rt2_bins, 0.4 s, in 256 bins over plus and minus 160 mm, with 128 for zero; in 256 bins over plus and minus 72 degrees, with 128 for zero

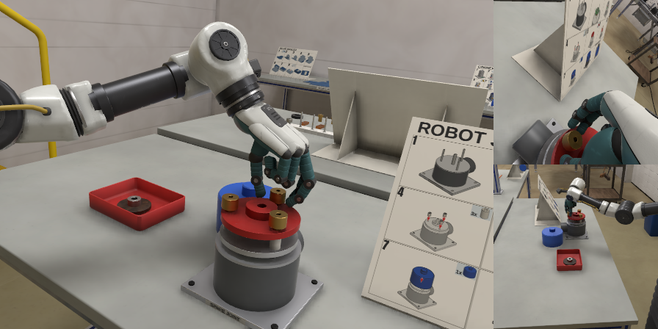R 566 -621 149, 1 0 -100, 27 -96 0, 35, tips 14 21 124, 23 71 125, 6 71 125, -10 41 62, -22 40 57. Base. Camera 81 -902 387, 77 54 -33, 60 -80 8

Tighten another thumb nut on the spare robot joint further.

0 128 128 145 128 128 131 167 128 128 128 128 128 128 128 128 128 128 128 130 129 128 129 128 128 128
